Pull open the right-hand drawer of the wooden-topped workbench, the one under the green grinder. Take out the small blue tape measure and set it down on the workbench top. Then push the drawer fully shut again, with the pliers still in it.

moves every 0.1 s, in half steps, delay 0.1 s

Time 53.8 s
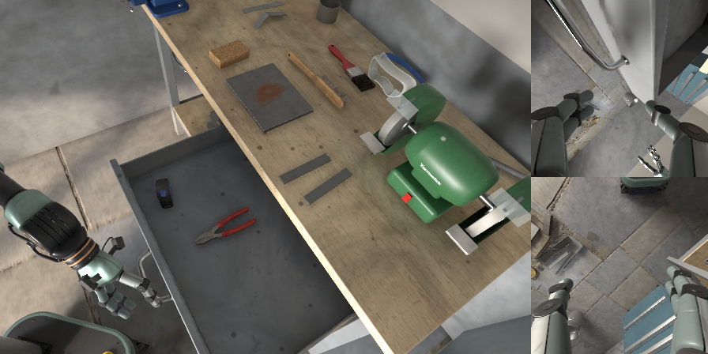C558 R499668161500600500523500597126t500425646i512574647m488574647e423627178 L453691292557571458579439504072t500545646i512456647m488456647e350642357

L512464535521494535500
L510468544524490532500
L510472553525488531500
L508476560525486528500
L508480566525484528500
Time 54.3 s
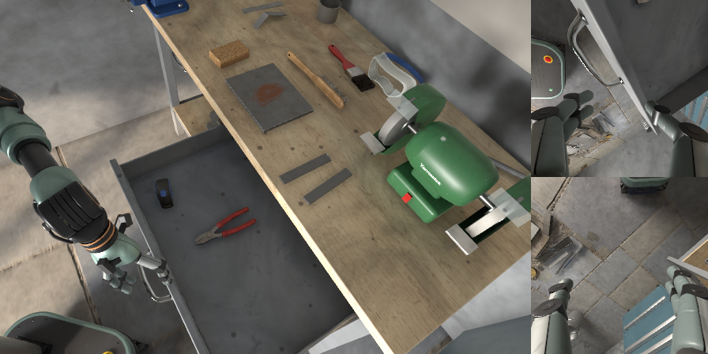C558 R499668161500600500523500597126t500425646i512574647m488574647e423627178 L456684303535591478593464502072t500545646i512456647m488456647e376638371

L507482571525484528500
L506484573525484528500
L506488578524484527500
L505490584523482528500
L505494592523482528500
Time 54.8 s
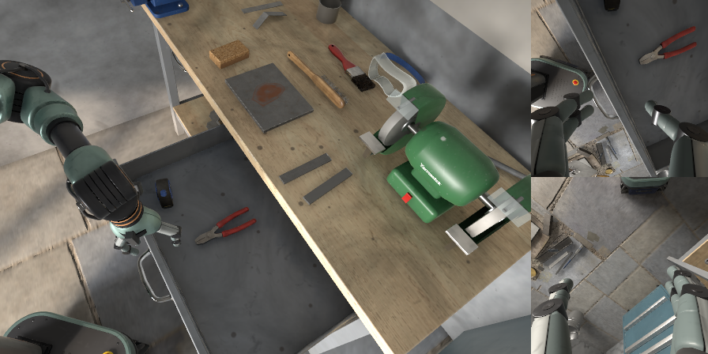C558 R499668161500600500523500597126t500425646i512574647m488574647e423627178 L458681321514599500598486510072t500545646i512456647m488456647e392629376

L502498595523482528500
L499504600521480529500
L493512603520480528500
L486520601518480527500
L478526595514482525500
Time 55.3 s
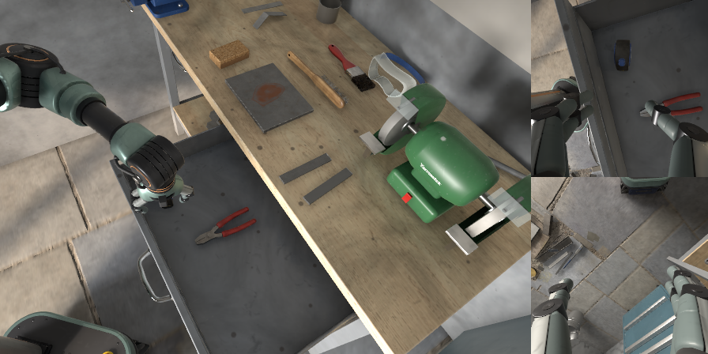C558 R499668161500600500523500597126t500425646i512574647m488574647e423627178 L458682350483597520595510528072t500545646i512456647m488456647e399622380

L478522571510484520500
L482516546506490513500
L486508523505494506500
hold
L496498501
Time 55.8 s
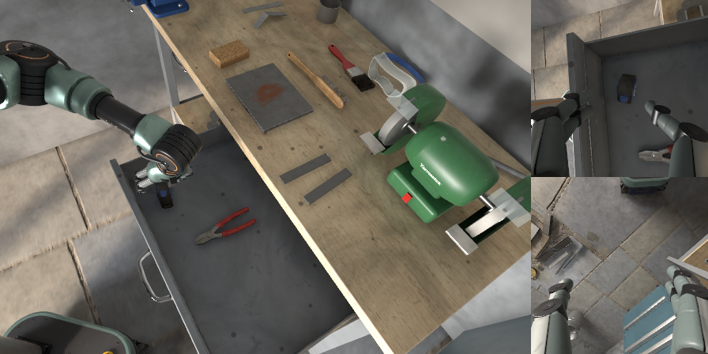C558 R499668161500600500523500597126t500425646i512574647m488574647e423627178 L453687364468592524589521539072t500545646i512456647m488456647e399621380

hold
hold
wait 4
L494512500499510501500t500495500i500506500m500506500
L493528504499518501500t500497500i500502500m500502500
L492548512500520500500t500491499i500507499m500507499
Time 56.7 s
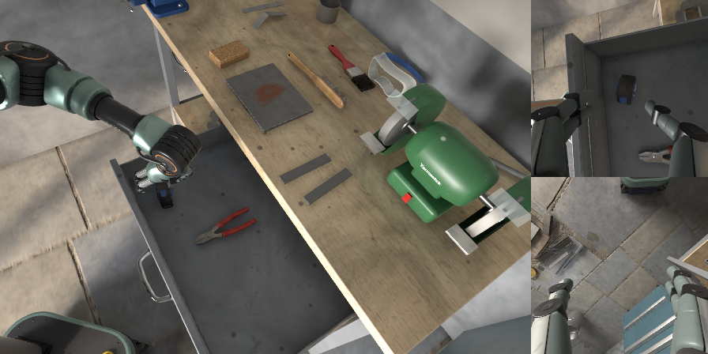C558 R499668161500600500523500597126t500425646i512574647m488574647e423627178 L453688364469592524591521537070t500544646i512457647m488457647e398622380

L492562518499518499500t500497500i500503500m500503500
L491566516t500495500i500505500m500505500
L492558515501504499500t500496500i500505500m500505500
L494544511t500497500i500502500m500502500
L497528508t500485497i500511498m500511498
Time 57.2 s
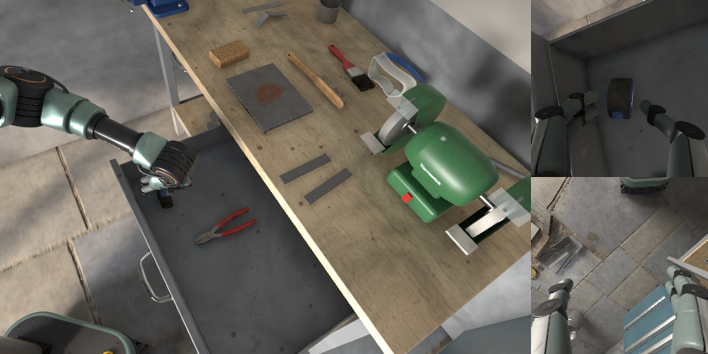C558 R499668161500600500523500597126t500425646i512574647m488574647e423627178 L452702368472592527594522526057t500537646i512463647m488463646e393632374

L497512505t500499500i500502500m500502500
Lt500491498i500508499m500508499
L497498500t500506501i500497501m500497501
hold
hold
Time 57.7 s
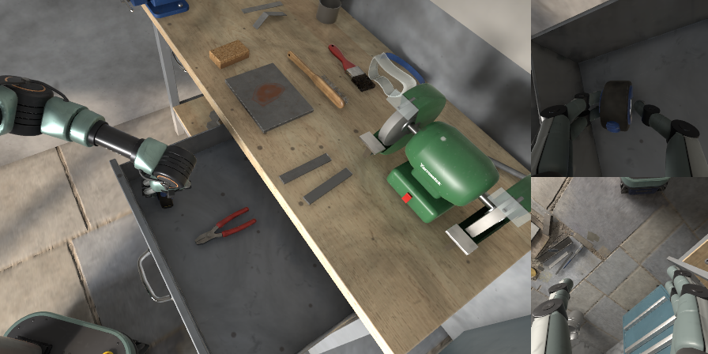C558 R499668161500600500523500597126t500425646i512574647m488574647e423627178 L451708370472592528594521525040t500528644i512471646m488471646e392635372

Lt500496500i500504500m500504500
Lt500495500
Li500505500
Lt500496500i500505500m500505500
Lt500496500i500505500m500505500
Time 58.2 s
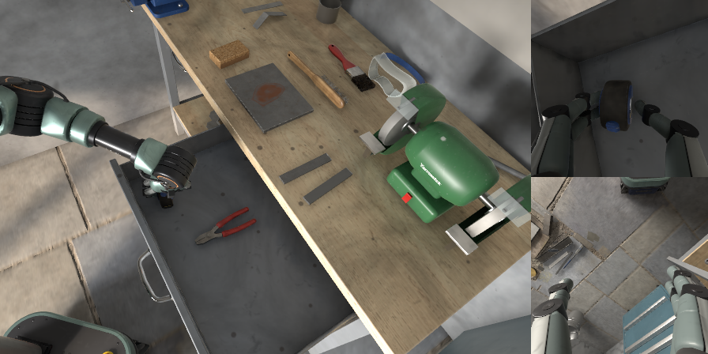C558 R499668161500600500523500597126t500425646i512574647m488574647e423627178 L451708370472592528594521525040t500529645i512472647m488471646e392635372

Lt500496500i500501500
Lt500496500i500499500m500504500
Lt500496500m500504500
Lt500499500m500501500
Lt500493497i500507498m500506498
Lt500484494i500515496m500513496
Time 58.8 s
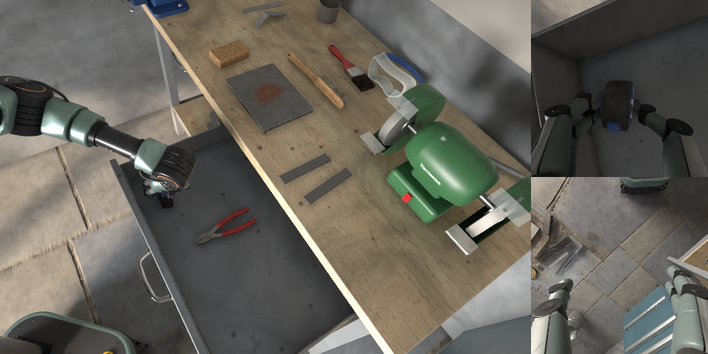C558 R499668161500600500523500597126t500425646i512574647m488574647e423627178 L451708370472592528594521525031t500524645i512474647m488477647e392635372

Lt500478491i500519494m500518494
L496496498
L496488498t500478491m500518494
L495478497
L493460495
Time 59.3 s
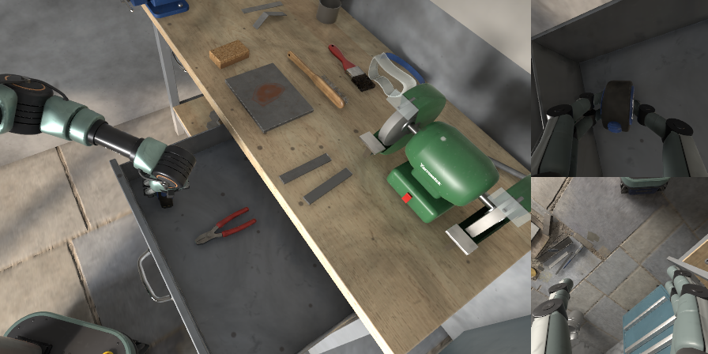C558 R499668161500600500523500597126t500425646i512574647m488574647e423627178 L451707370472592528594521526027t500522645i512477646m488479646e392634373

L492450494
L491448492
L489458494
L493474495
L496488498
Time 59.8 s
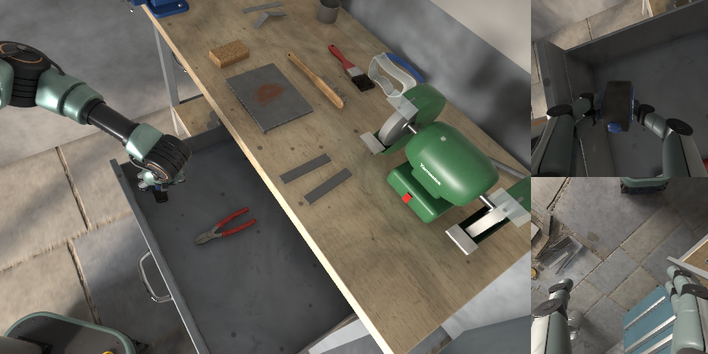C558 R499668161500600500523500597126t500425646i512574647m488574647e423627178 L450697368472592528594521525027t500522645i512477646m488479646e394622380

hold
hold
L506494497496496498500
L514490495493492495500
L530484492489484491500
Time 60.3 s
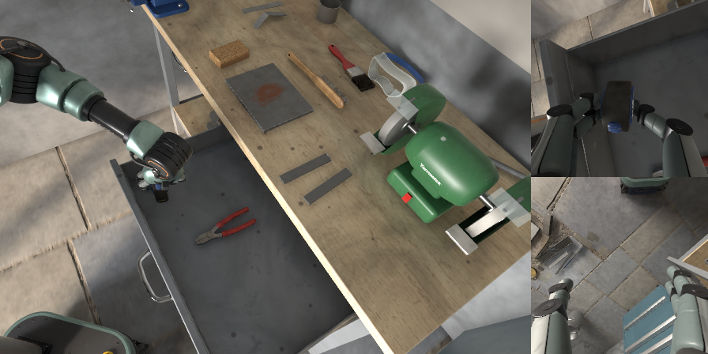C558 R499668161500600500523500597126t500425646i512574647m488574647e423627178 L450696368472593526594521527027t500522645i512477646m488479646e395620381

L540480488484478485500
L549474486481474482500
L552470486480472483500
L553470485480470483500
L555468483478470482500
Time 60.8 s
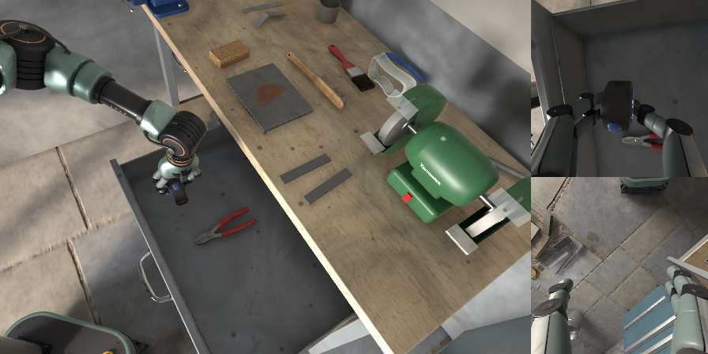C558 R499668161500600500523500597126t500425646i512574647m488574647e423627178 L463691365481598506589514544027t500522645i512477646m488479646e399613383

L552468483478470482500
L552468483478470482500
L550468484477472483500
L550466484477472483500
L550468484480470483500
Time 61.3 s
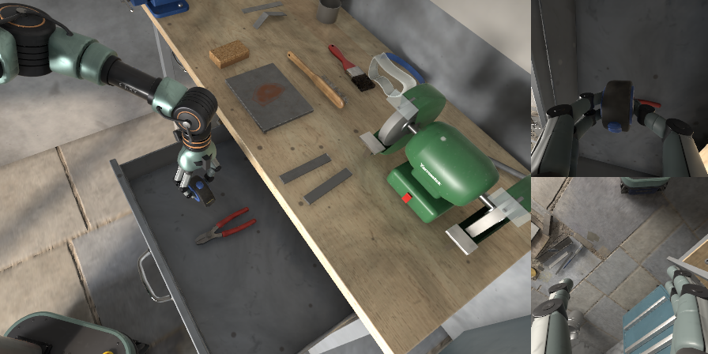C558 R499668161500600500523500597126t500425646i512574647m488574647e423627178 L478684360498598483576513564027t500522645i512477646m488479646e403606385

L549468483480470483500
L548470484477472483500
L547470487477472483500
L543472488478472485500
L543472488477470486500
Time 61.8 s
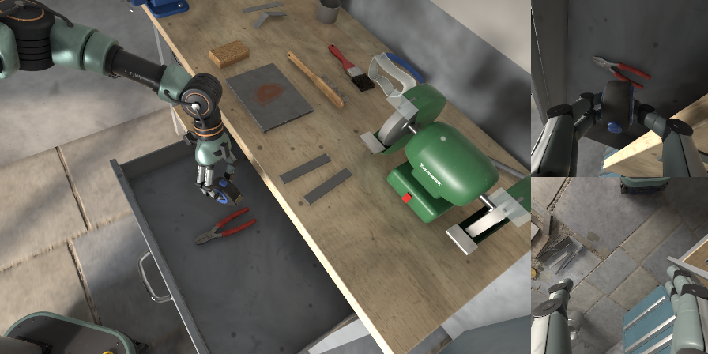C558 R499668161500600500523500597126t500425646i512574647m488574647e423627178 L493677356519592466559517579027t500522645i512477646m488479646e404603385

L542472490475470484500
L543472491475470484500
L540474494478472485500
L540476494475472484500
L537478496477472486500
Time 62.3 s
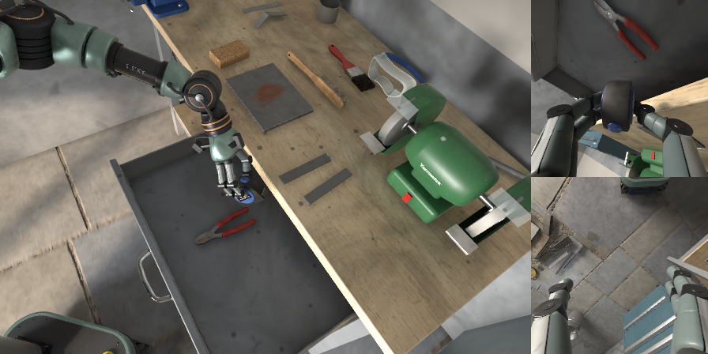C558 R499668161500600500523500597126t500425646i512574647m488574647e423627178 L504671354539581456541528587027t500522645i512477646m488479646e404603385

L534478496477472486500
L536478498475470487500
L533480500475470487500
L531480502474472486500
L528482504474472486500
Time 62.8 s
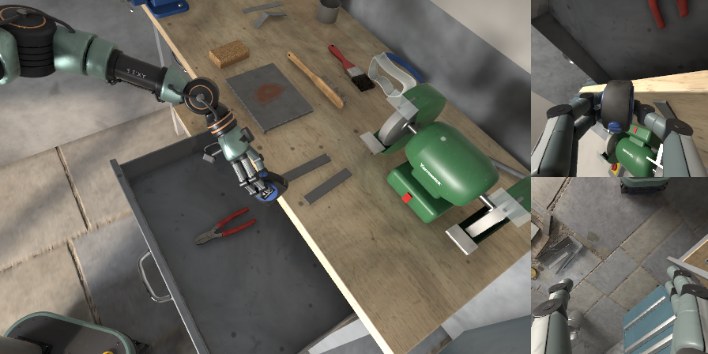C558 R499668161500600500523500597126t500425646i512574647m488574647e423627178 L516666353561563453520545587027t500522645i512477646m488479646e403607385

L527482506475470487500
L525482507475470487500
L522482507475470487500
L522484510475472487500
L521486511475472487500
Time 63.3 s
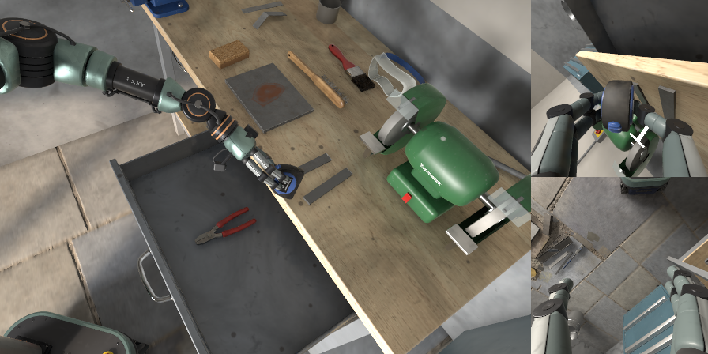C558 R499668161500600500523500597126t500425646i512574647m488574647e423627178 L525662356579545459504563577027t500522645i512477646m488479646e402612383

L519484512475470487500
L518484514475470490500
L515484514475472490500
L513486518474472489500
L510488518475470490500
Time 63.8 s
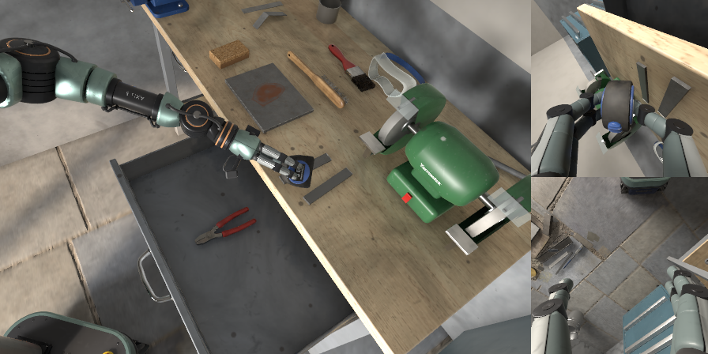C558 R499668161500600500523500597126t500425646i512574647m488574647e423627178 L531659360592529473493579560026t500522645i512477646m488479646e400620381

L510488520475470490500
L509486519475470490500
L507488520475470490500
L505490520476470492500
L506490522475470493500
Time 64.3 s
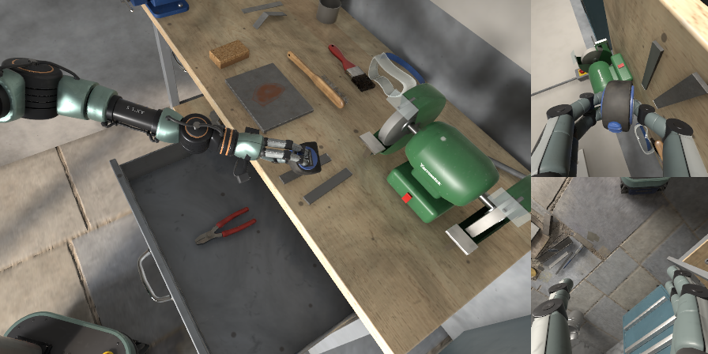C558 R499668161500600500523500597126t500425646i512574647m488574647e423627178 L534657365598518492487591540026t500522645i512477646m488479646e399627377

L505492520475470493500
L505492520474470491500
L503492519475472493500
L502492514480476496500
L500494508486482496500
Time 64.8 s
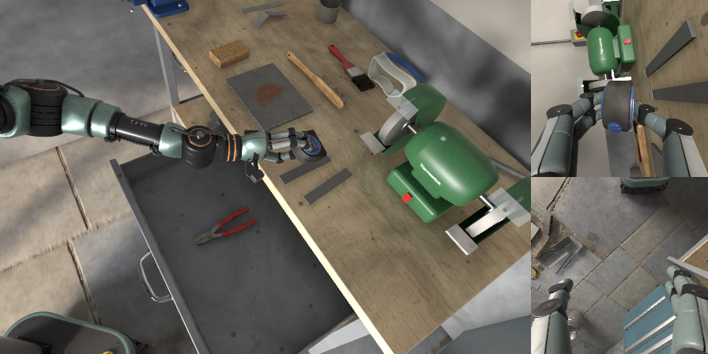C558 R499668161500600500523500597126t500425646i512574647m488574647e423627178 L537656372598513517485598511026t500522645i512477646m488479646e401634371

L497494503493492498500
hold
hold
hold
L498496504495494497500
